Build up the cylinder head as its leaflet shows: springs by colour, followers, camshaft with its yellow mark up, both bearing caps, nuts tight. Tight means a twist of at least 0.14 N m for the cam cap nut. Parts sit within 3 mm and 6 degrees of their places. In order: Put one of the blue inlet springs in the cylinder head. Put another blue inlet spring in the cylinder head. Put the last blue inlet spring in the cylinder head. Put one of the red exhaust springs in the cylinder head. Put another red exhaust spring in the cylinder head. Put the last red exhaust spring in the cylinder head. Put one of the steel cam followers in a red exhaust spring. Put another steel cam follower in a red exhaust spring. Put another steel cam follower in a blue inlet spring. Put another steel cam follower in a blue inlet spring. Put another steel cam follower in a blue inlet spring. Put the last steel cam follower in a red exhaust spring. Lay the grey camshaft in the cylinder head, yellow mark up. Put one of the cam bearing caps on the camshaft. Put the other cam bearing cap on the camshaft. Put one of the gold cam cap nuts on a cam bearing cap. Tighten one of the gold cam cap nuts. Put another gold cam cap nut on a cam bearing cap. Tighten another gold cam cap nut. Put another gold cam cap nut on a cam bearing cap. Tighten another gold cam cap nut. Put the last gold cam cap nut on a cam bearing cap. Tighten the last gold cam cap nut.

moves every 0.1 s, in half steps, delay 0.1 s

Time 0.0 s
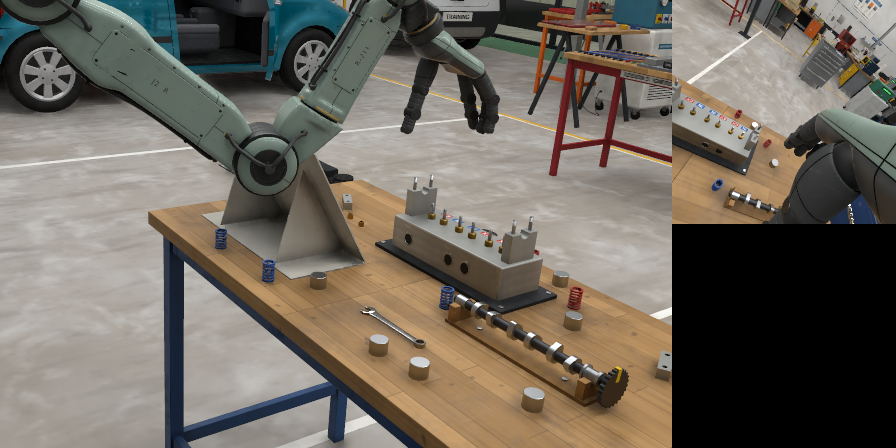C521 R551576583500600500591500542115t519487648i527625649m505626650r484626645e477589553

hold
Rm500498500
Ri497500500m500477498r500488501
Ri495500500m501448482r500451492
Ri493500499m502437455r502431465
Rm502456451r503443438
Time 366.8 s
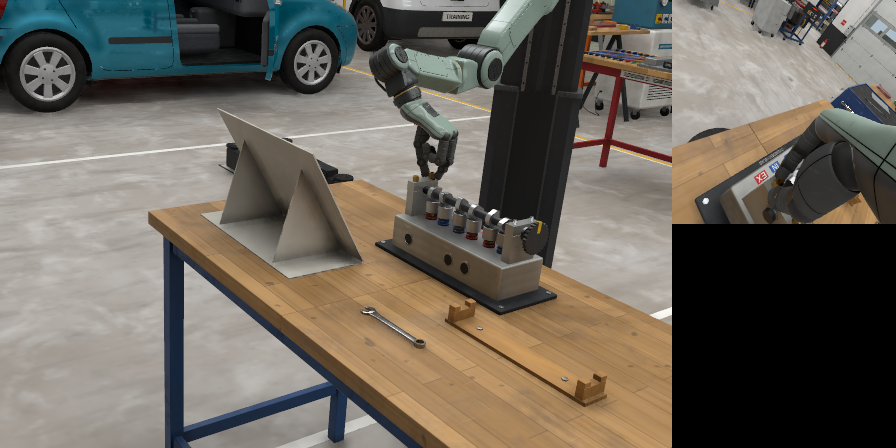C521 R564627684500600500588500452001t520540649i521570651m508552590r487548579e596578754

R498500499500528500500t501512496i502487495m500500497r500500498
R498500499500538500500t503520492i504480491m500499496r500500496
R498498499500546500500t503522492i504478491
R497498501497550501500m500500496r500500497
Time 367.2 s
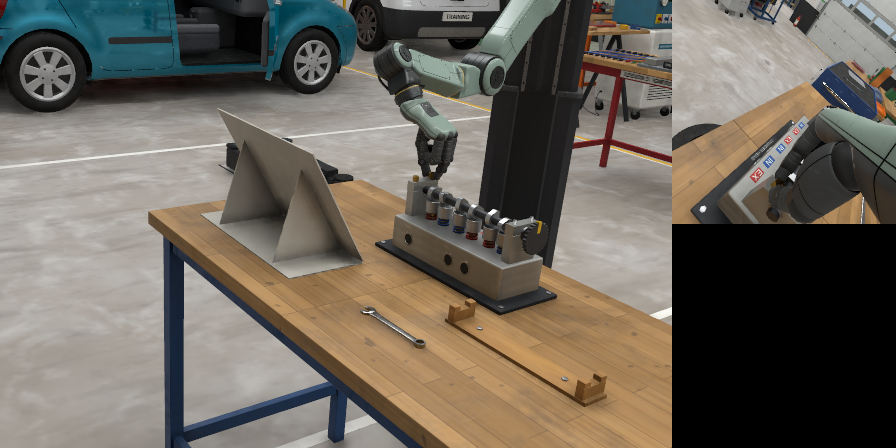C521 R563627684501600501573500432000t520542648i522568650m508552586r487549576e598583758

R499498502497550501500m500500496r500500497
R499498502500550500500m500500496r500500497
R500498500500550500500i504478491m500500496r500501497
R500498500500550500500m500500496r500501497
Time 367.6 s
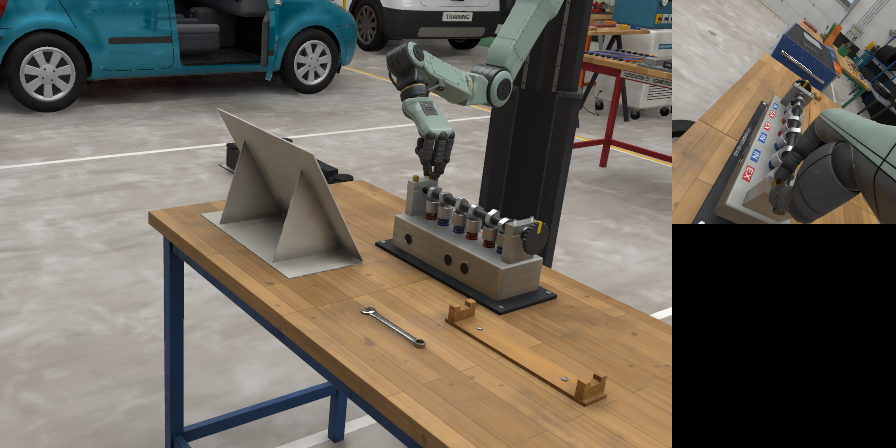C521 R563627684501600500542500409000t519542648i522568650m508552582r487549573e606591766

R500498500499552502500
R500498500499552502500m500501497r500501497
R500496500500550500500
R500498500500550500500
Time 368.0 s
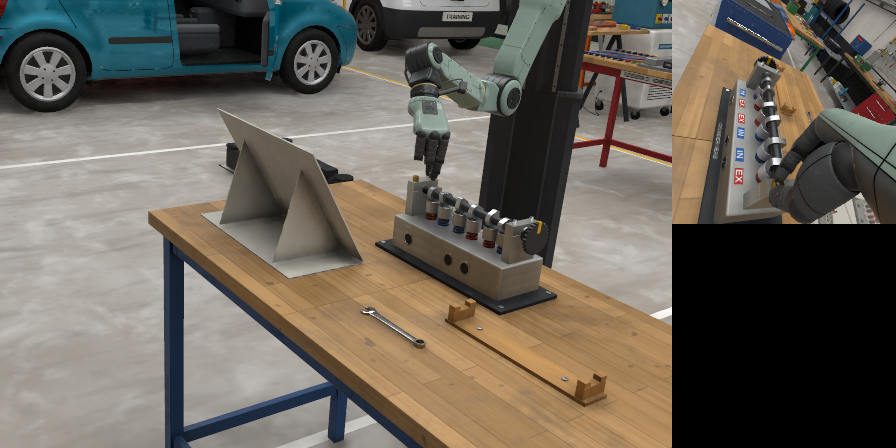C521 R563627684501600500503500400000t519542648i523568650m508552577r487550569e614598771

R500498500499550502500t504522492m500501499r499502499
R500496500499550502500
R500498500500552500500
R500498500502552501500
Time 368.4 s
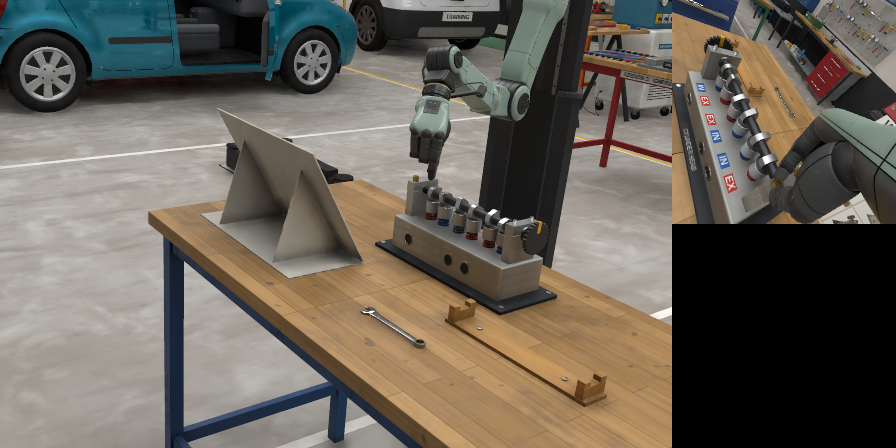C521 R563627685501600499465499406000t519542648i523567650m508554576r486552568e621602775

R500498500502550501500
R502498501499550502500
R502498501501552503500
R500498500502552501500
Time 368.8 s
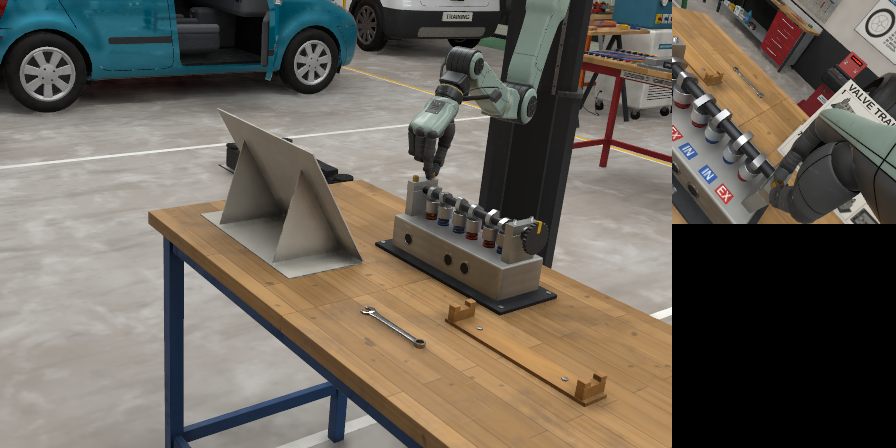C521 R563627685500600499432499427000t518542648i523567650m508554576r486552568e626603775

R501498498502550501500t506522492
R500498500502550501500
R500498500500552500500
R501498498500552500500
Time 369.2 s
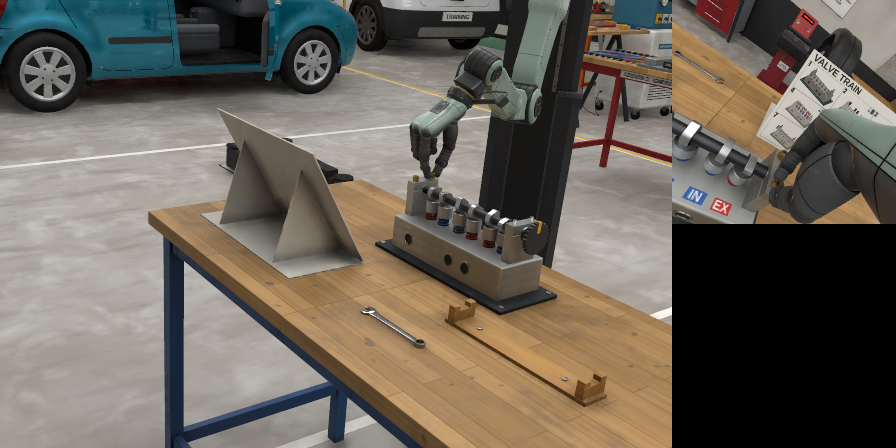C521 R563627686500600499409499458000t519542648i523567650m508554576r486552568e629603772

R501498498503550499500
R501496498503550499500
R501496498503552499500
R501496498502552501500
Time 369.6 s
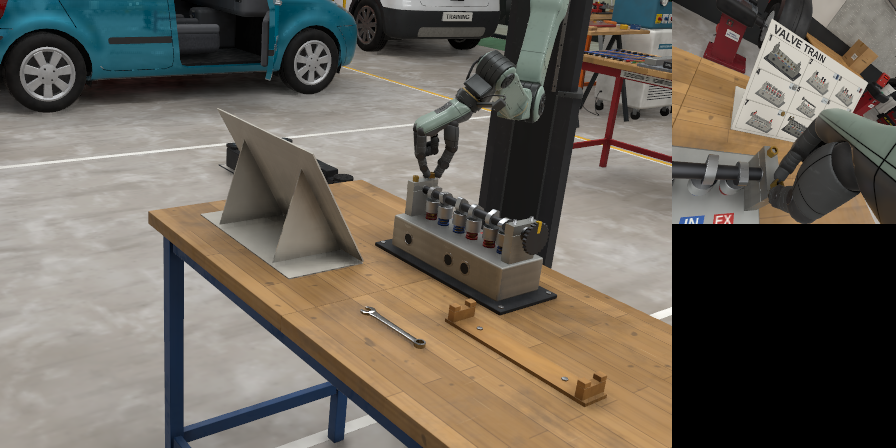C521 R563627686500600499400500496000t519542648i523567650m508554576r486552568e629600765

R501496498502552501500
R501496498503550499500t506523492i502480492
R499498497501546498500
R499498497501542498500
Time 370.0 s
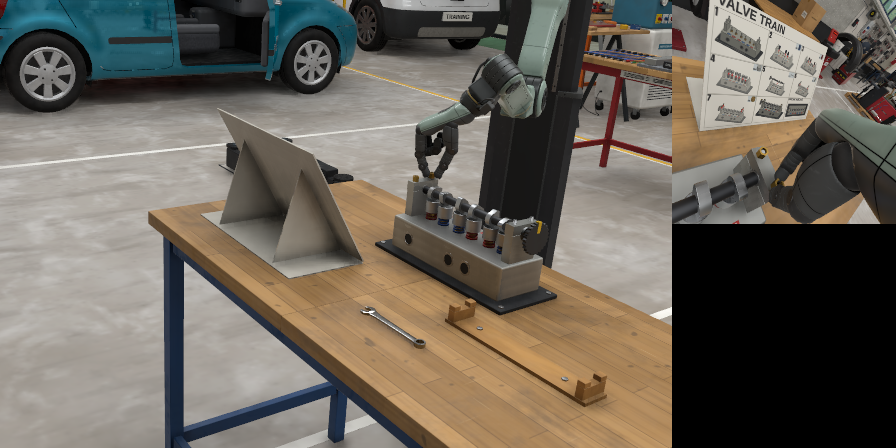C521 R564627686499600499406499534000t519542648i522567650m508554576r486552568e628595756

R501498498501534498500
R501498498503524499500
hold
R499498497501502498500
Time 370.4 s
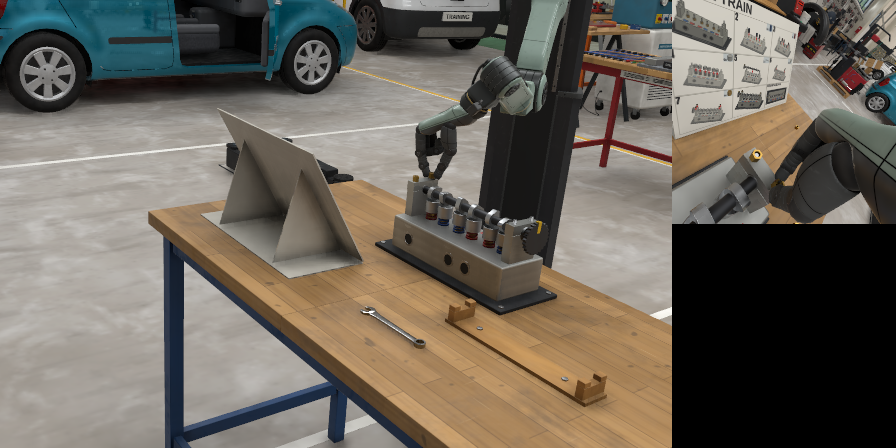C521 R564627686499600500416499554000t519542648i522568650m508554576r486552568e625590749

hold
hold
Rt504511496i502489496
Rt500501500i500500501
Rt500499500i500501500
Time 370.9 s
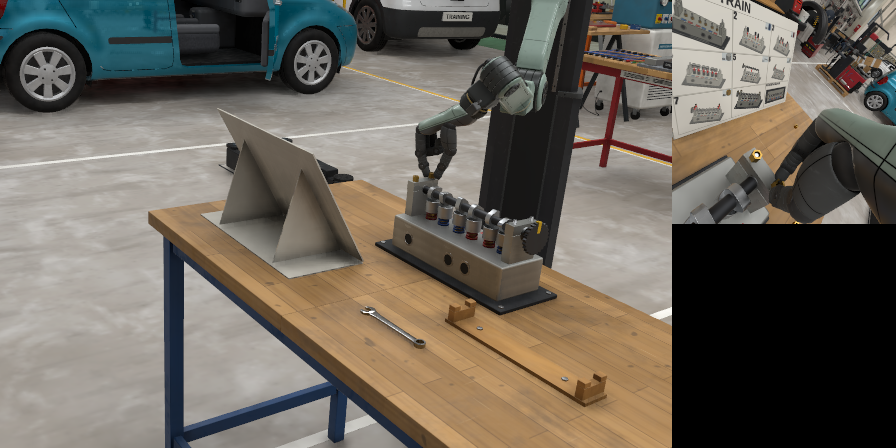C521 R564627686499600500416499555000t519541648i522568650m508554576r486552568e625590749

hold
Rt501500500i500500499
Rt501499500i500501500
Rt501496500i499505500m500500501r500500501
Rt501492499i499510499m500501504r500498505
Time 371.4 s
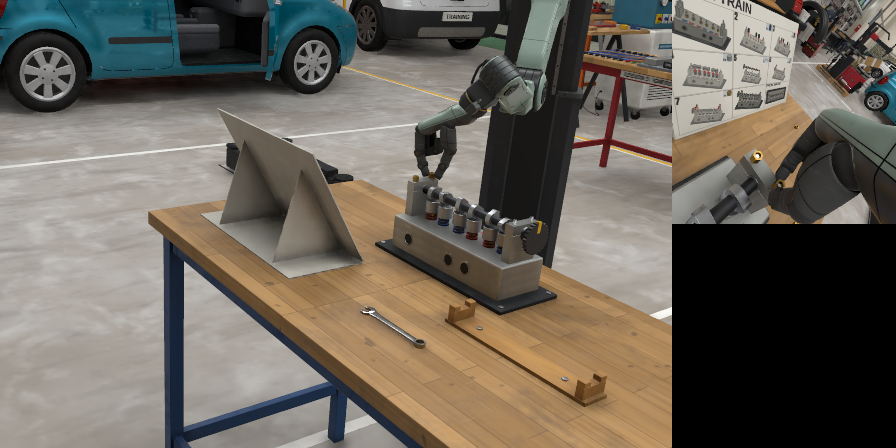C521 R564627685499600500416500555003t519539649i521570650m508554576r486552568e625589749

Rt500494500i499507500m500499505r500499506
Rt500498500m500499509r500499506
Rm500499505r501499506
Rm499502504r501498505
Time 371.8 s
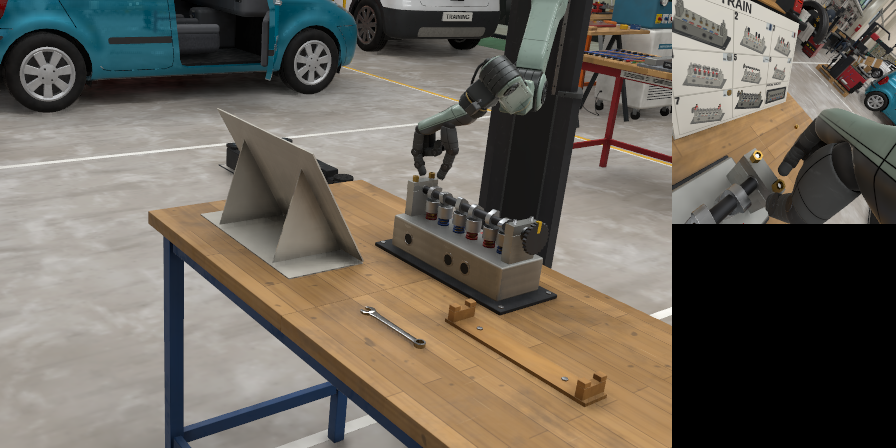C521 R564627685500600500416500554014t519533648i520579650m508553582r486551574e625589749

R502498501500494500500m499500503r500498504
R502498501500480500500m500500503r500499502
R499500502500462500500m500500502
R499500502500448500500m500500502
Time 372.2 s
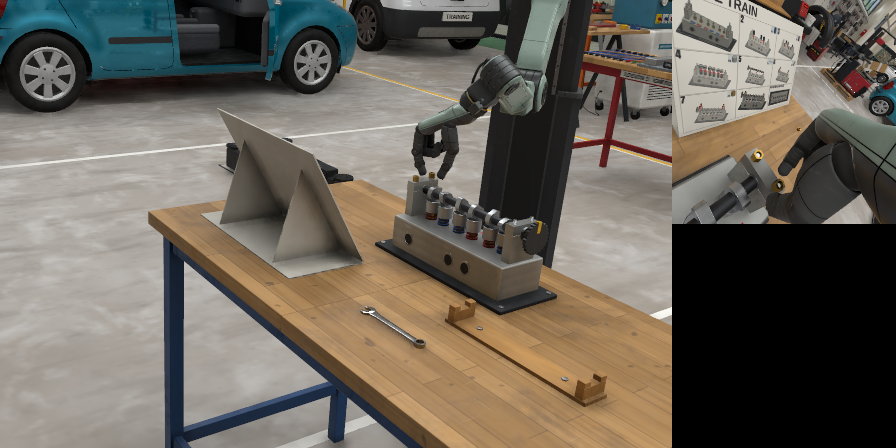C521 R564627685500600500413500548013t519534648i520579650m508553587r486548579e626591750

R500500500500436500500
R498500499500426500500
R497500501497420501500
R499500502497422501500
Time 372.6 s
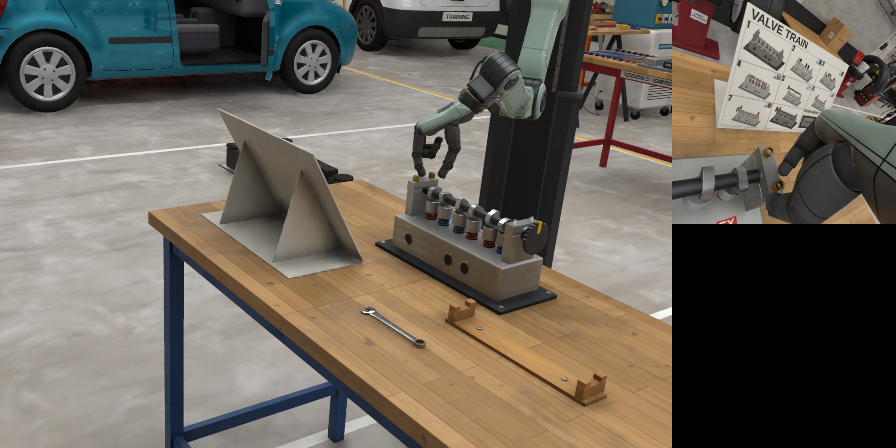C521 R563627685500600501400500503013t519534648i520579650m508553589r487548579e628598761

R500500500498424499500
R501500498498424499500
R498502499498426499500
R498502499498430499500
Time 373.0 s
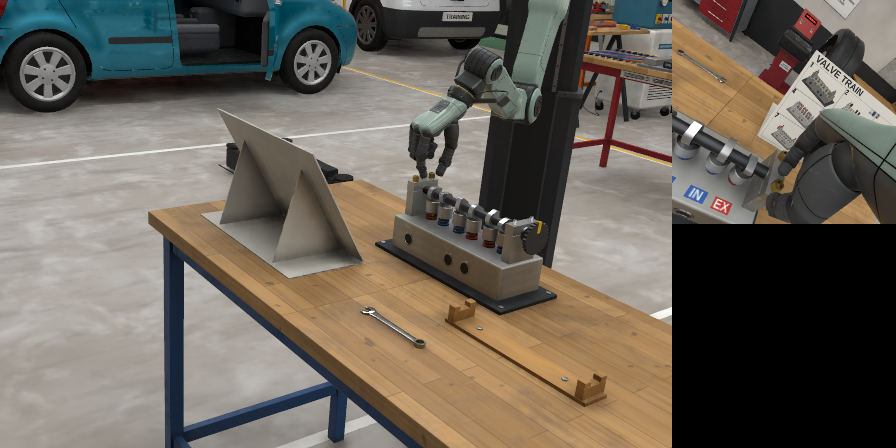C521 R563627685500600500416500446013t519534648i520579650m508553589r487548579e628603772

R500502500498430499500
R500500500499430497500
R498500499499430497500
R498500499499428497500
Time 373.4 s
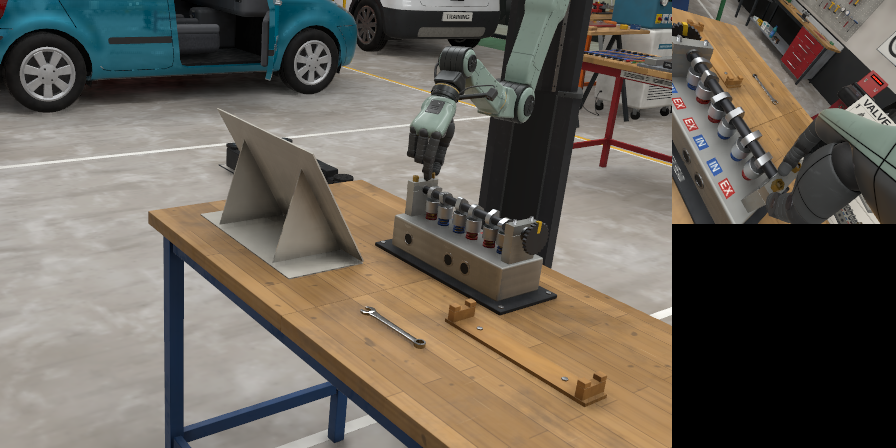C521 R563627685500600500455500411013t519534648i520579650m508553589r487548579e624602775

R500500500501424498500
R501500498501422498500
R501500498499422497500
R500500500499420497500
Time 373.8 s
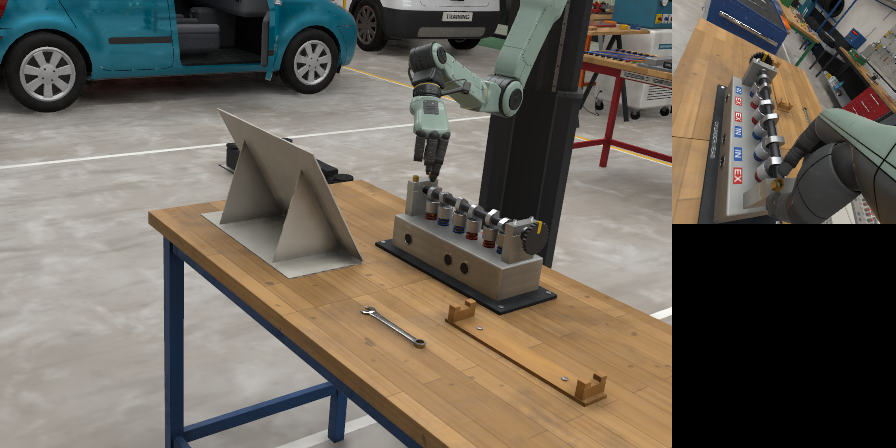C521 R563627684499600500511500401013t519534648i520579650m508553589r487548579e614598771

R500498500501418498500
R500498500501422498500
R502498501501430498500
R503498499503442499500
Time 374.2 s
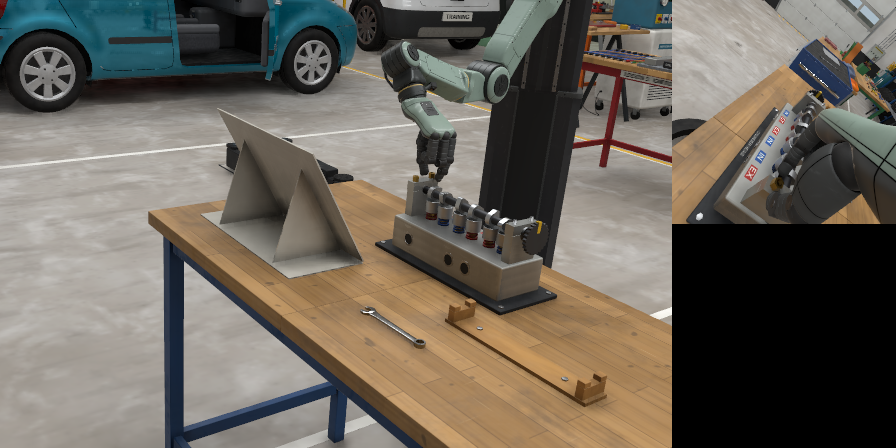C521 R563627684499600499566500425013t519534648i520579650m508553589r487548579e602587762

R503498499503456499500
R502498501501472498500
R500498500500488500500
hold
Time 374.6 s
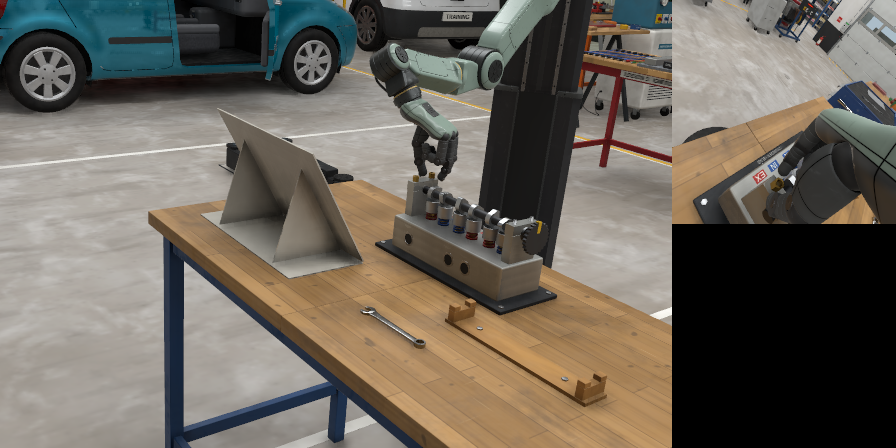C521 R564627684500600500587499451013t519534648i520579650m508553589r487548579e596578754

hold
hold
R502502501t500503501i500495500
Rt500504501i501494500
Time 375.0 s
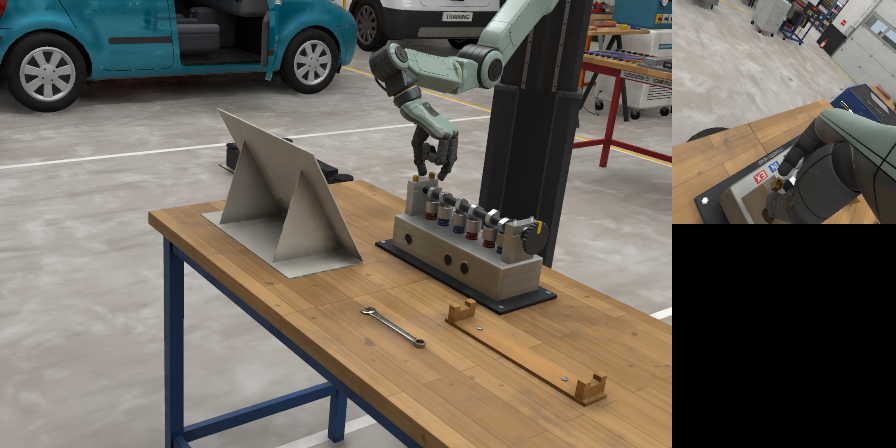C521 R564627684500600500588500453013t519534648i520578651m508553589r487548579e596578754

Rt500505500i501493500
Rt500506500i501493500
Rt500506500i501494500
R499500502500502500500t500505500i501493500
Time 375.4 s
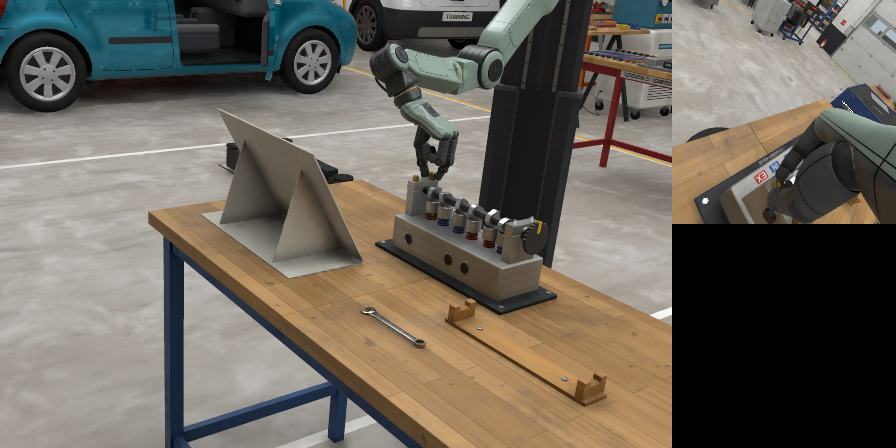C521 R564627684500600500588500452003t520540649i522570651m508553589r487548579e596578754

R499500502500510500500t500505498i501494498
R500500500500518500500t501513495i502485494m500500497r500500497
R500500500500530500500t503521492i504478490m500500496r500500496
R499500502500540500500t503523492i504477490
